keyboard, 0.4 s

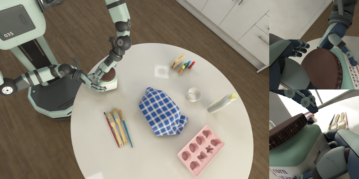R -85 774 419, 92 20 33, 33 0 -94, 81, tips 13 -4 105, 18 95 100, 4 94 103, -10 94 100. L -66 707 426, -3 100 0, 73 3 68, 81, tips 13 25 96, 18 -103 96, 3 -102 98, -11 -102 95. Camera 833, 11 90 43, 99 -12 0

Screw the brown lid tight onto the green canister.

R> x10 L> r1 s1 index 0 2 1
